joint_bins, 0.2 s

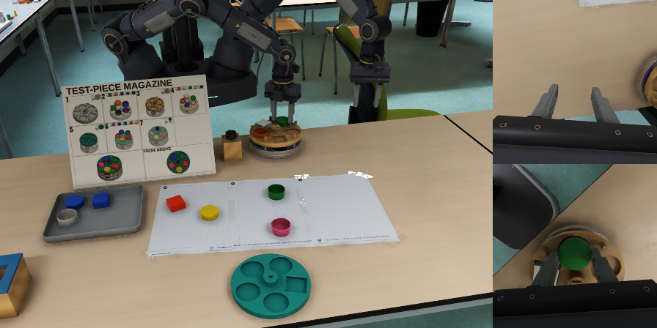R joints -50 80 19 70 -37 55 -55, 303 273 82, 0 0 -100, 65 76 0, 48. L joints 27 33 -9 83 -15 54 -47, 450 491 170, -1 0 -100, -35 -94 0, 49. Torso joints 530. Base. Camera 1547 -141 722, -83 19 -53, 24 97 -3

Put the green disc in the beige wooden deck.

127 128 128 128 128 128 128 98 128 128 128 128 128 128 128 115 128 128 128 128
